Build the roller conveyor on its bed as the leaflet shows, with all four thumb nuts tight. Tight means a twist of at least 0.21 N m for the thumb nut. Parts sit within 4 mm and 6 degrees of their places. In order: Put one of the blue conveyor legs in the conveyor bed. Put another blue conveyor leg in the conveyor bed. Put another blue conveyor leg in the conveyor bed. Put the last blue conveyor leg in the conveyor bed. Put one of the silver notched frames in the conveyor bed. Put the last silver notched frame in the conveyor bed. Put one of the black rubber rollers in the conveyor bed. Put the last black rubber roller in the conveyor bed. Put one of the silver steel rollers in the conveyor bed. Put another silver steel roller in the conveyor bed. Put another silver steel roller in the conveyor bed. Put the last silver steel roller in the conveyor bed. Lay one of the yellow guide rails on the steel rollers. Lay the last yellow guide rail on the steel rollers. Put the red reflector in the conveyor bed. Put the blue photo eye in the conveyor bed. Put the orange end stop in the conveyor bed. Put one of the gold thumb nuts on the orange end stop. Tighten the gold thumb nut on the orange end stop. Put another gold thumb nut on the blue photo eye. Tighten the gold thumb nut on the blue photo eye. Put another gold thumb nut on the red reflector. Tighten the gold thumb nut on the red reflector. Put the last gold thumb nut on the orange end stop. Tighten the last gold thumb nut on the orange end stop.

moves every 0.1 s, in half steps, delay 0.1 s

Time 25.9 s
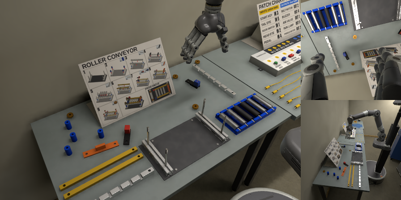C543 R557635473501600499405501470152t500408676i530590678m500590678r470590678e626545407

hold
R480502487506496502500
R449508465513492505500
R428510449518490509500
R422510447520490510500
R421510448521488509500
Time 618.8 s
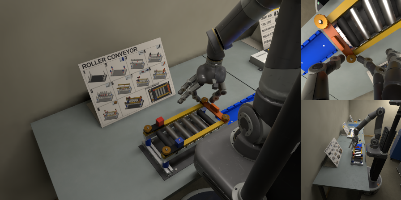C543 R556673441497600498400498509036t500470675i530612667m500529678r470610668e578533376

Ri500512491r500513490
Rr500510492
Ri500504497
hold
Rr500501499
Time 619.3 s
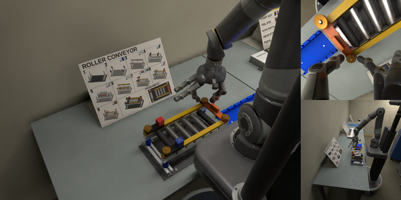C543 R556673441497600498400498509038t500468676i530623658m500529678r470624658e578533376

R500500500500494500500r500501499
R500500500500466500500
R500500500500436500500
R500500500500422500500
R500500500500422500500
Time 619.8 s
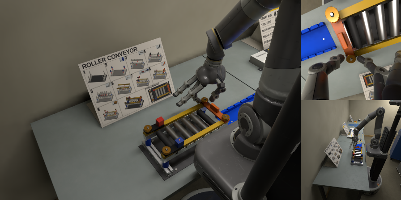C543 R557673441498600497405498468038t500468676i530624657m500529678r470625657e578533377

R500500500500424500500
R500500500500430500500t500505500m500496500
R500500500500458500500t500512500m500488500
R500500500500486500500t500512500m500488500
Rt500503499m500496499
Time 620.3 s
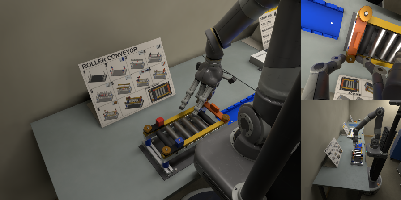C543 R557673441500600497432498427026t500474677i530624657m500523679r470625657e578533378

Rt500512495i500496504m500482492r500495504
Rt500523489i500493506m500466482r500493506
R500500500500504500500t500529486i500493506m500458477r500493506
R499500502500516500500i500492506m500460478r500492506
R499498502500528500500t500529486i500492506m500458477r500492506
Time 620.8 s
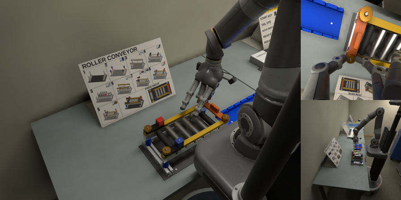C543 R557673441500600497428498431022t500476675i530617664m500522677r470617664e578533378

R499498502500532500500t500529487i500492506r500492506
R498498503502534501500i500492505r500492505
R498498503502536501500i500492505r500492505
R498498503500536500500r500492505
R499498502500536500500i500494503r500492504
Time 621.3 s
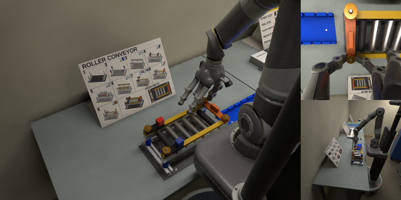C543 R557673441499600497410497456022t500477675i530605672m500522677r470604672e578533377

R500498500500536500500
R500498500500536500500i500495502
R502498501500536500500i500495502m500457477r500496502
R502498501500536500500i500495502
R501498506502532501500
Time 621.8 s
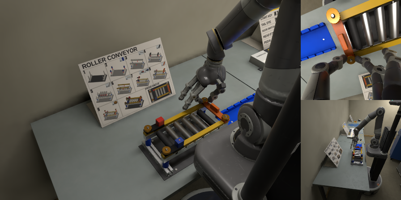C543 R557673440498600497401497488021t500478675i530597675m500522677r470596676e578533376

R499498507502520501500
hold
R500498510501502498500
hold
hold
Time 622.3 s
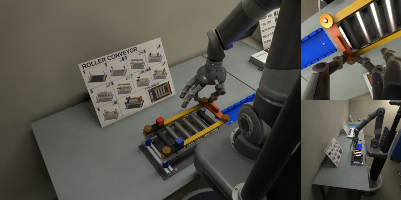C543 R557673440498600497400498497020t500478675i530595676m500522677r470595676e578533376

Rt500520492m500467485
Rt500507497m500488496
Rt500499500m500501500
R501498508t500498500m500502500
Rt500497500m500502500
Rt500496500m500502500
Rt500491500i500514493m500506500r500514492
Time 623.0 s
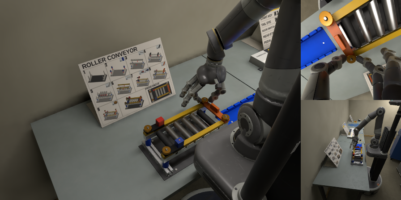C543 R557673441498600498400497497029t500474675i530595676m500526678r470595676e578533376

Ri500520489m500507500r500522487
Ri500519488m500504500r500523485
Rt500498501i500514489r500515489
Ri500511492r500509493
Ri500508494r500505496
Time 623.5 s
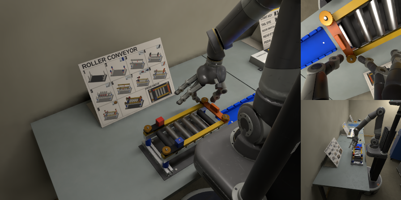C543 R557673441498600498400498497042t500466676i530620661m500532678r470622660e579533376

Rr500503498
hold
Rr500501499
R500496500
R500476500
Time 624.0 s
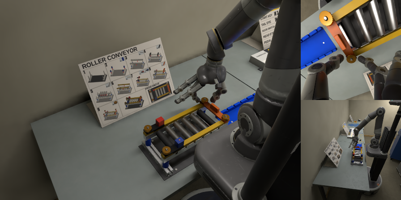C543 R557673441498600498400498497042t500467676i530624657m500532678r470624657e579533376

R500454500
R498446499i500500499
R497448498498498499500t500496500m500504500
R481450492494490498500t500487500i500501499m500512500
R463452486491482495500t500480500i500503497m500520500
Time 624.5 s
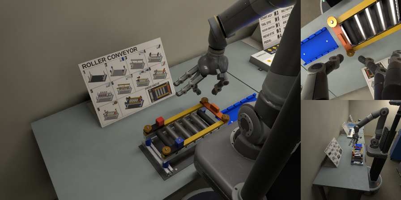C543 R555659440498600497400498494050t500463676i530621661m500536678r470625657e582533365

R455454483489480494500t500474500i500503497m500525500
R455456480488478496500t500472500i500505496m500526500
R455458480488478496500t500473500m500527500
R454458481488478496500t500472499m500527499
R452458483488478496500t500474499m500523499
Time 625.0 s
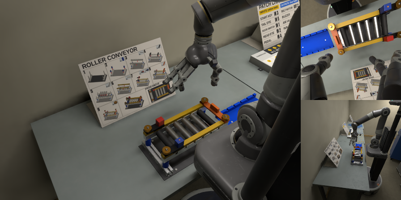C543 R543646434505599488404501473129t500425677i530623658m500577679r470625657e581533365

R454456481488478496500t500483499i500502498
R454456481489478494500t500491499
R454454481489478494500
R454454481488478496500
R456458481488480496500
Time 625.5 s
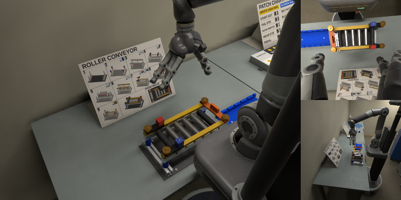C543 R530633429513597480412502453152t500407676i530623659m500591678r470625657e579533369

R474476487
hold
R502500501497500500500
R502500501
R500500500500500500500
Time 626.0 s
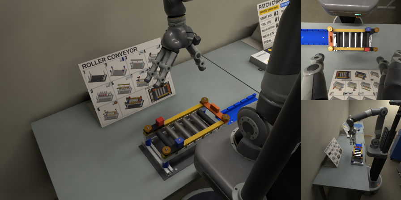C543 R527630428515596477414501448152t500407676i530623659m500591678r470625657e577533371

hold
hold
hold
hold
hold
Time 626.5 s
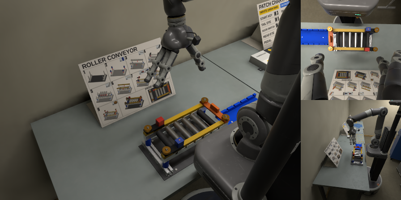C543 R527630427515596478414502448152t500407676i530623659m500591678r470625657e577533371

hold
hold
hold
hold
hold
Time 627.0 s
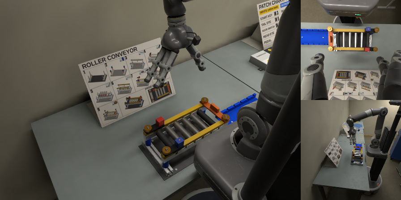C543 R527630427515596477414502448152t500407676i530623659m500591678r470625657e577533371

hold
hold
hold
hold
hold
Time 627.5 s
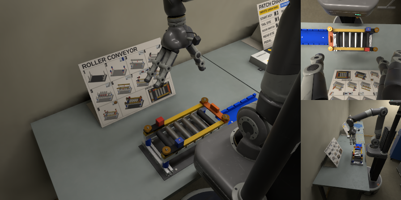C543 R527630427515596477414502448152t500407676i530623659m500591678r470625657e577533371

done
